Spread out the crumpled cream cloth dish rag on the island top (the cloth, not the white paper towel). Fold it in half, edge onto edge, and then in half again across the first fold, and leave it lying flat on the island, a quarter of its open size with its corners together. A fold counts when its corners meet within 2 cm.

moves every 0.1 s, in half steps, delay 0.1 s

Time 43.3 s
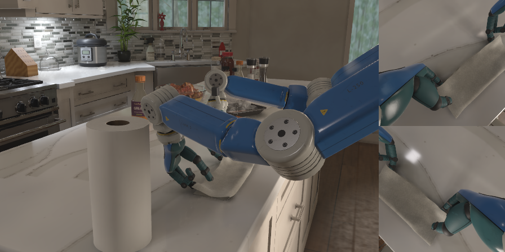C515 R530593522559564451433573514020t515524624i515573626m507544574e600553534 L509593470576564491557428461018t515476625i515430626m506456574e544549405

R482480509507500516500 L482478509507500516500
R492478502509492520500 L494478506507504520500
R506482494509482518500 L510482502505508520500
R512482490511476518500 L518484499503510520500
R514482489511474520500 L518482499503512522500
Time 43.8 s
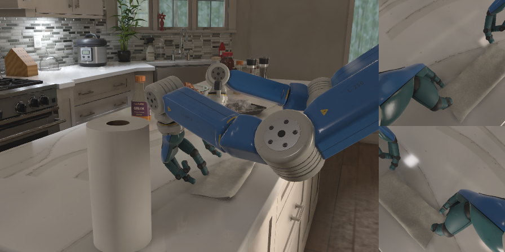C515 R528590523554574460423562512019t515523624i515571625m507544574e603555536 L507590471566575491565438456019t515476624i515430625m506456574e544550401

R514484489511472522500 L518482499501514522500
R514484489511472520500 L518484499501514522500
R514484489511472520500 L520484499503512522500
R516482489511472520500 L520484499503512522500
R516484489511474520500 L518482499503512522500
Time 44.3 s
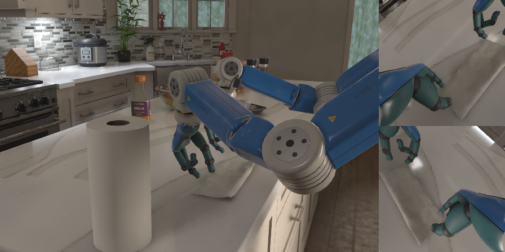C515 R530586521546587481411546497019t515523624i515571625m507544574e609559538 L510587471548587486570453447019t515476624i515430625m506456574e546553394

R514484489511474520500 L520484499503514522500
R514486489511474518500 L520484499503512522500
R514484489511474518500 L518484499501512522500
R514486491509476518500 L516486499501510518500
R514486493509478516500 L514488499501510516500
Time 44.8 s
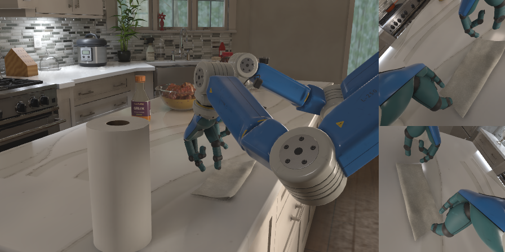C515 R533583519533595500408532479019t515523624i515571625m507544574e615561541 L514583471528595484572468438019t515476624i515430625m506456574e548554389

R512488494506482512500 L512488500503508514500
R510492494504486510500 L512490500502508512500
R506494496502492506500
hold
hold
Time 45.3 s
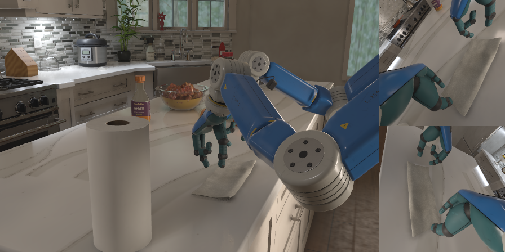C515 R535581518523597508408524469019t515523624i515571625m507544574e618562542 L516582471518597484571476434019t515476624i515430625m506456574e548554387

hold
R510512498498494504500 L514510495502500504500
R520526495498486508500 L524524491504500506500
R526536493496482510500 L530534489506500508500
R522536493496482510500 L528536491506500508500
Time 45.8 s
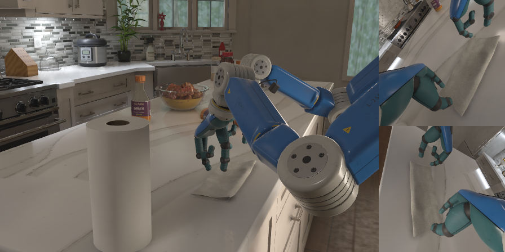C515 R537585518519598508410521462019t515523624i515571625m507544574e623564543 L518585470515598486571479433019t515476624i515430625m506456574e552557383

R516542495496488506500 L522542493
R510542498498494502500 L512542496502500502500
R504538498 L504538498
R502528498 L502528500
R502514498 L502514500
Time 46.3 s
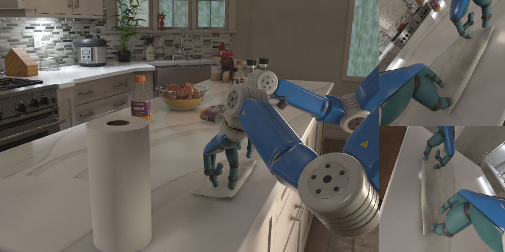C515 R539596517516598508412517455019t515523624i515571625m507544574e629568542 L521596469512598488572483433019t515476624i515430625m506456574e557561380

hold
R504502500
hold
hold
R512502496500504498500 L490502504498510498500
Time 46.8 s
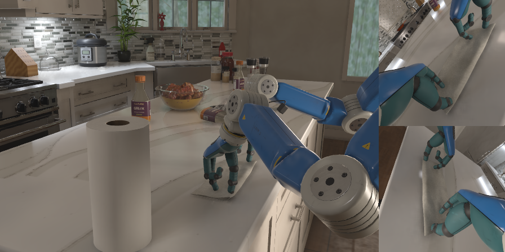C515 R539597517515599508412517455019t515523624i515570625m507544574e629568542 L521597469512599488572483433018t515476624i515430625m506456574e557562380

R523502487500508498500 L478502509498520498500i500499501
R533502481500510500500i500501501 L469502515500528500500i500497501
R537502476502512500500 L463500520500534500500
R537502472502514498500 L463500524500536500500i500494501
R535504467500514498500 L465502527500536500500i499494501
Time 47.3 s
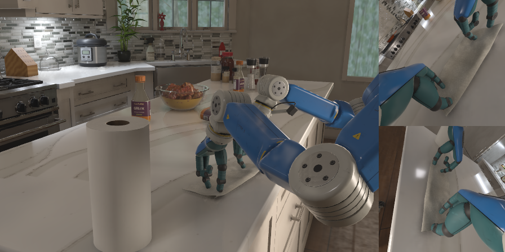C515 R546597512515599507408516464019t515523624i515570626m507544574e636571539 L514597473509599485553483417017t515476624i516432625m506456574e551557383

R531504463500514498500 L469502531500536500500i499494501
R530504461500514498500 L473502535500538500500i499494501
R526504459500514496500 L477502537500538500500i499493501
R524504455500512496500 L484502539498538498500
R520504453500512498500 L490502540498538498500i499493501
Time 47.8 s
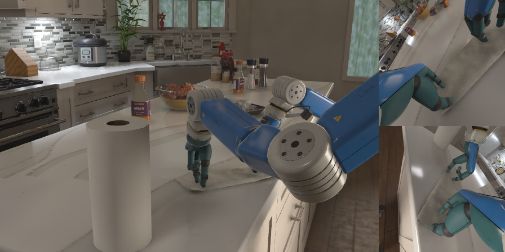C515 R553597502516599505405517475018t515523624i515569626m507544574e640575534 L507597482504599483524483404018t515476624i515431625m506456574e545551393

R518504451500514498500 L496502540500536500500
R516504451500514498500i500502500 L502502538500536500500
R514504449500514498500i500503500 L510504538500536500500
R512504451500512498500 L515504535498534500500
R510502458500510498500 L519504531498532500500
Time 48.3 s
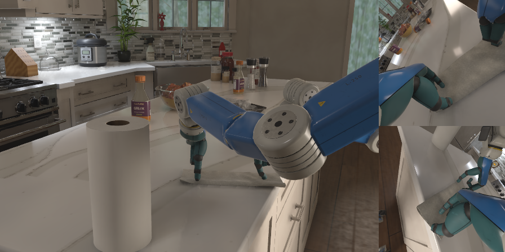C515 R556597489516599502402516486018t515523624i515569625m507544574e640578526 L507597492498599483493483402019t515476624i515430626m506456574e542547405

R509502464500510498500 L519504525498526500500
R507502472500508498500 L517504517500520500500
R505502484i500503501 L512504510500512498500
hold
R502504498
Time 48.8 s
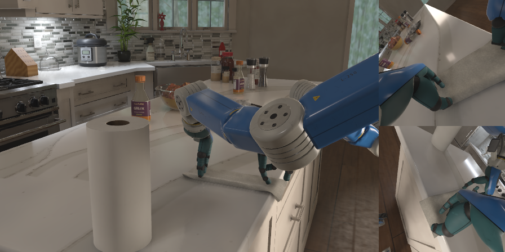C515 R558597483516599502402517491019t515523624i515570625m507544574e639579522 L510597496496599484478484404019t515476624i515430626m506456574e542546409

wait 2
Li500495500
R502498500500502504500t500496500i500507500 L504494496500498500500t500504500i500490500
R506488502498502512500i500508500 L505476486506492498500i500489500
R512482504499500522500i500508500 L521466473514486499500
R518484503497500528500i500501500 L552470460524482503500i500501500
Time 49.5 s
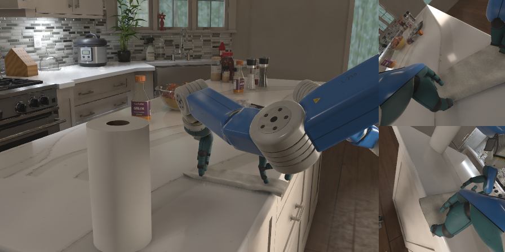C515 R558595484508600501401508492026t515520624i515578626m507544574e644580523 L511593494497599488483488402027t515480624i515419626m506456574e543548403

R524490503497502530500i500497500 L582482449528480507500i500505500
R524496503499502530500 L598492442530478509500i500506500
R520500505499500530500 L604502442532478509500
R520504507499500530500 L606506444532478509500
R520504507497500530500 L606506444532478509500
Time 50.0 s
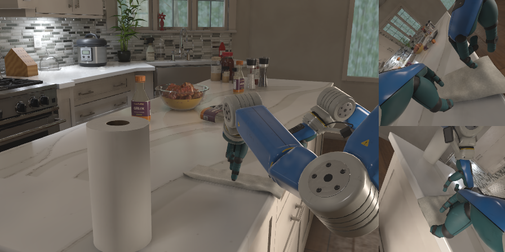C515 R562595485482598499402482492025t515519624i515575626m507544574e663580525 L535592481489598514502515401025t515480624i515425626m506456574e562563373

R520504507497502530500 L608504444532478511500
R520506505497502528500 L602506446532480511500
R518508505499500528500 L596512450532480509500
R514510505499500530500 L572516461532478509500
R512512504497502532500 L539514478530478509500
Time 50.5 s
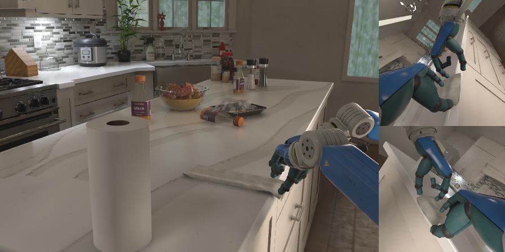C515 R565596486457590498410457494025t515519624i515575626m507544574e683576524 L558594469476589539518543412025t515480624i515425626m506456574e601570352

R510514504497502532500 L514516491530478509500
R508514504497500532500 L504518496530478509500
R506514502499500532500 L502520496532478509500
R504514500499502532500 L500520498532478509500
R502514498497502532500 L500520500532478509500
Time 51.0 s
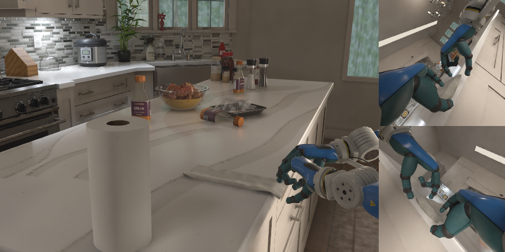C515 R566600487433574497426433495025t515519624i515575626m507544574e697573508 L559599468461573556529567432025t515481624i515425626m506456574e625570353

R502514500497500532500 L498518502530478509500
R498512500499500528500 L494516504526480507500
R490512500499500524500 L490514508524484505500
R478508499499500520500 L485512517520486505500
R466504499499500516500 L475508527514490503500
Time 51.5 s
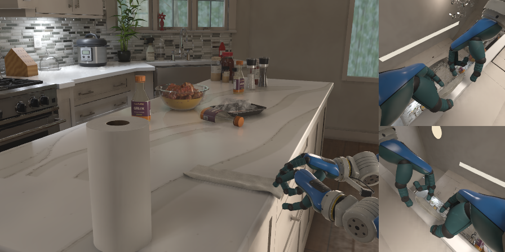C515 R564603486418557496443418496025t515519624i515575626m507544574e695574488 L557602470447556563534583455025t515481624i515425626m506456574e635574363

R466500499498502510500 L477502527510494502500
L487498515
R496498500500500500500
hold
hold
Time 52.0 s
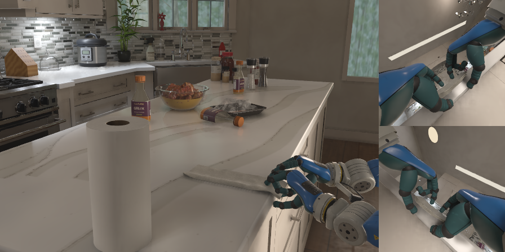C515 R559603486415553496447415497025t516519624i515575626m507544574e691576486 L554603473445553564535585460025t515481624i515425626m506456574e633576367

R502496500i500499500 L502496500i500501500
R502492500t500504499i501495499m500500499 L502494498t501496499i501505499m500500499
R504492500t500505500i500494500m499500500 L502492496t500496500i500506500m500501500
R506492500 L504490496t500496500
R506492500t499503500i499496500 L504490498t500497500i500504500m500500501
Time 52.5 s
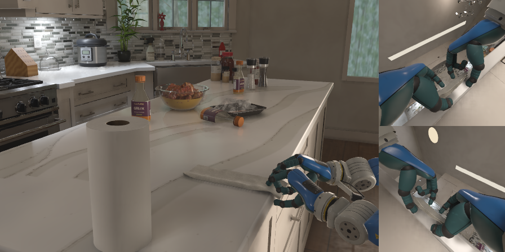C515 R560602486415553496447415497019t516523624i515570626m506543574e692575486 L554602472445553564535585460019t515477624i515430625m506457574e634575367

R504490500t500504500i500495500 L504492498t500496500i500505500
R504490502t500504500i500494500 L504492498i500505500
R504492502t500509500i500495500 L504492498t500491500i500505500
R506492500t500504500i500494500 L502492498t500496500i500505500
R506492500t499504500i500494500 L502492498t499491500i500505500
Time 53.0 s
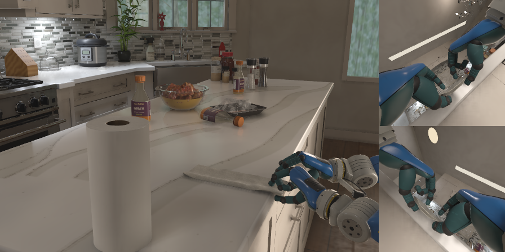C515 R561600486415553496447415497008t515531624i515563626m506543574e693575487 L555600472445553564535585460008t515470624i515437626m506456575e635575366

R504496500t500504500i501494500 L504496498t500497500i501505500
R504502500i501494500 L504500498t500496500i501506500
R504504500t500504500i501494500 L502504498t500496500i500506500
R504504500t500504500i501494500 L502504498i500505500
Rt500504500i501494499 L502502498t500496500i501506500
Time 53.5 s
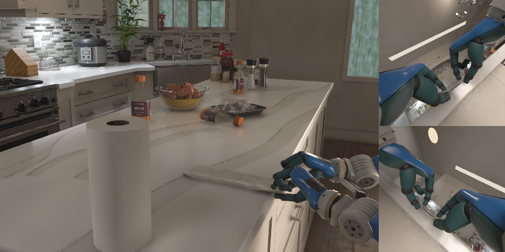C515 R562600486415553496447415497000t515535624i516555626m506544574e694574486 L555600471445553564535585460000t515464624i516444626m506456575e635575365

Rt500505500i501493498 Lt500495500i501506499
Rt500505500i500496499 Lt500495500i501508498
Rt500506499 Lt500494500i500504499
Rt500507499i500497499 Lt500493499
Rt500508499 Lt500492499
